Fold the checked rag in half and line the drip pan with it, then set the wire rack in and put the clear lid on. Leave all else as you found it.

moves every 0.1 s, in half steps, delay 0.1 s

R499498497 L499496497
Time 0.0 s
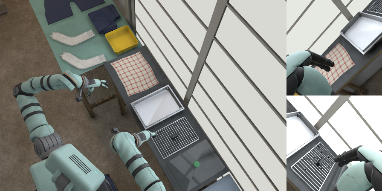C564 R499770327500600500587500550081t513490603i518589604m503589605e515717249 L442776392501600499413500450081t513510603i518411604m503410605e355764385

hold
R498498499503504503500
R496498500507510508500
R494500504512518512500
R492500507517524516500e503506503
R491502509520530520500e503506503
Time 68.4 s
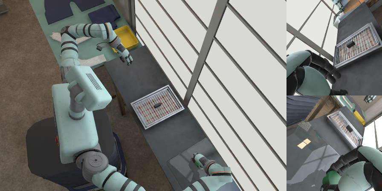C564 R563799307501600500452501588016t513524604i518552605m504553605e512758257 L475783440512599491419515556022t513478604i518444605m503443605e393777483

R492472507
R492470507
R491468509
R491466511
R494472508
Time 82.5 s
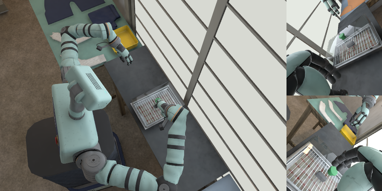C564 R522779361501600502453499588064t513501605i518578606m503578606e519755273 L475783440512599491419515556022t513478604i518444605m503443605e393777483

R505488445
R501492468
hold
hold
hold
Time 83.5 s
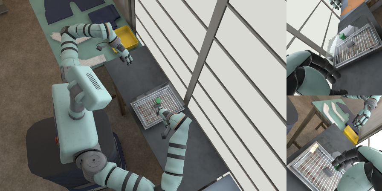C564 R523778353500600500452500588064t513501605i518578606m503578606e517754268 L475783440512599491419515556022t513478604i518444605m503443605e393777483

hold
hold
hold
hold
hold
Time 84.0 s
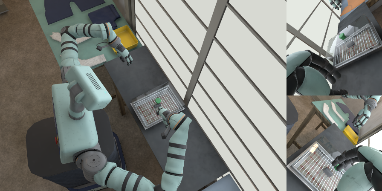C564 R523778354500600500452500588064t513501605i518578606m503578606e517754268 L475783440512599491419515556022t513478604i518444605m503443605e393777483

done
